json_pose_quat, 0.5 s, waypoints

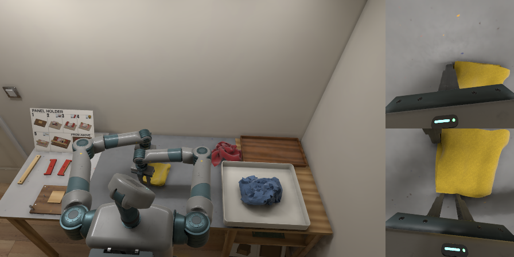R 494 82 15, -1 0 -100, -21 -98 0, 36. L 650 107 14, 0 8 -100, 4 -100 -8, 0. Base. Camera -354 -232 1349, 71 2 -70, 5 -100 2
{"right": {"position": [0.494, 0.082, 0.015], "rotation": [0.001, -0.995, 0.104, 0.003], "gripper": 0.036}, "left": {"position": [0.650, 0.107, 0.014], "rotation": [0.041, -0.999, -0.020, -0.001], "gripper": 0.000}, "base": [0.000, 0.000, 0.000]}

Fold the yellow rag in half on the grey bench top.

{"right": {"position": [0.494, 0.082, 0.009], "rotation": [0.001, -0.995, 0.103, 0.002]}, "left": {"position": [0.651, 0.107, 0.011], "rotation": [0.042, -0.999, -0.020, -0.001]}}
